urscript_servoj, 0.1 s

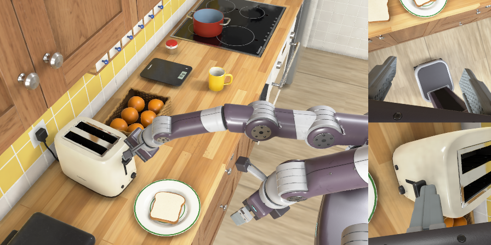R joints -18 86 -12 35 -19 35 125, 760 -4 190, 63 1 -78, 78 -9 62, 0. L joints 4 -17 3 144 28 35 129, 314 144 366, 32 -26 -91, -46 -88 8, 94. Torso joints 888. Camera 252 677 1134, 29 -66 -69, -92 -40 -1
servoj([-0.3152, 1.5076, -0.2114, 0.6070, -0.3308, 0.6093, 2.1859]) # right
rq_move(255) # right
servoj([0.0628, -0.2939, 0.0465, 2.5072, 0.4960, 0.6150, 2.2458]) # left
rq_move(0) # left
set_torso([0.888])

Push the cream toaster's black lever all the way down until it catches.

servoj([-0.3206, 1.5389, -0.1828, 0.6151, -0.4101, 0.5203, 2.2708]) # right
rq_move(254) # right
servoj([0.0631, -0.2950, 0.0465, 2.5081, 0.4963, 0.6153, 2.2454]) # left
